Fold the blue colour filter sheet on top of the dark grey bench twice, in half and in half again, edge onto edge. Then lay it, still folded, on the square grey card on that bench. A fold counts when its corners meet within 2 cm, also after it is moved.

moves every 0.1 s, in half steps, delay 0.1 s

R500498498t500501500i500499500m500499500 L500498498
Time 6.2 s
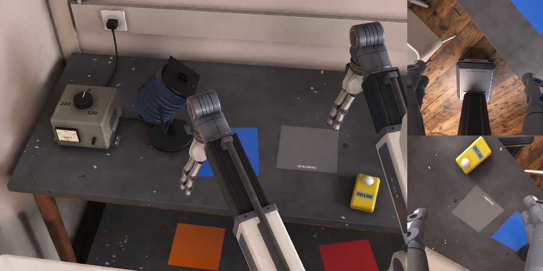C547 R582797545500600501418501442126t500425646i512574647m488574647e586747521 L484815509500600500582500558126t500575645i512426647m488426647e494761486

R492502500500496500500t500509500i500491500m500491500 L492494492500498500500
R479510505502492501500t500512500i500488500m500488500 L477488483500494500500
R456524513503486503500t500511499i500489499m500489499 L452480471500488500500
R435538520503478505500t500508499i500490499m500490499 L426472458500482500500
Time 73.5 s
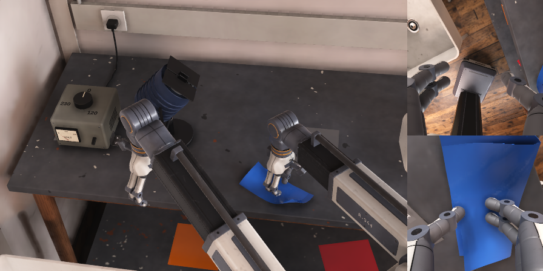C547 R534862538500600500435500424027t500477645i512522646m488522646e548800516 L450803489500600500563500578070t500545645i512457647m488457647e465750470

R481504498500490500500t500499501
R467504498498482500500
R454504497499474502500
R447504494499470502500i500501501m500500501
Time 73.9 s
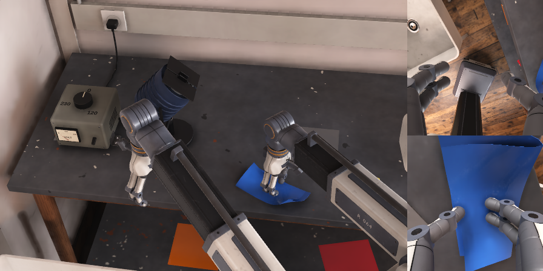C547 R530862537500600500443500418028t500477645i512522646m488523646e543800516 L450803489500600500563500578070t500545645i512457647m488457647e465750470

R443504495500468500500m500499500
R441504496500468500500
R441504496499468502500i500502500
R443504495499468502500
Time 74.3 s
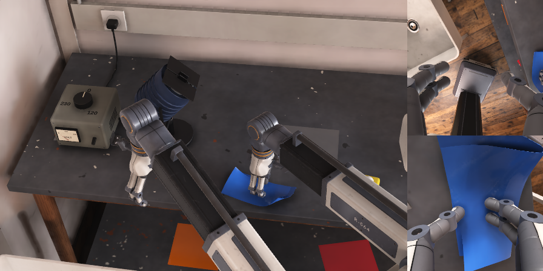C547 R518862537500600500462500408027t500477646i512521647m488522646e533800517 L450803489500600500563500578070t500545645i512457647m488457647e465750470

R443504495498468500500
R443504495500468500500
R443504495499468502500
R445504495499470502500
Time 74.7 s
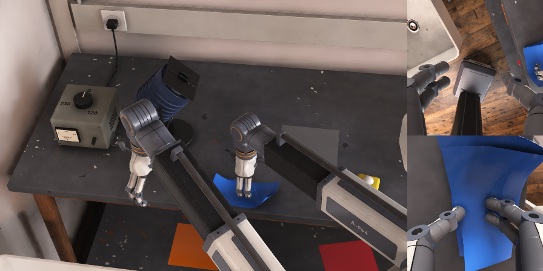C547 R507862536500600500483500401027t500477646i512522646m488522646e523800517 L450803489500600500563500578070t500545645i512457647m488457647e465750470

R452504495498474500500t500498500
R464504496498480500500i500500501
R479504497498488500500i500500501
Rt500498501
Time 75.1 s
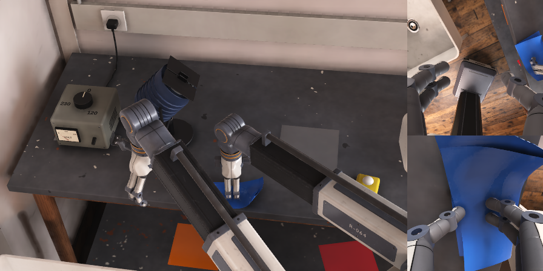C547 R499862536500600500499500400028t500477645i512522646m488522646e516801518 L450803489500600500563500578070t500545645i512457647m488457647e465750470

Ri500501500
hold
hold
hold
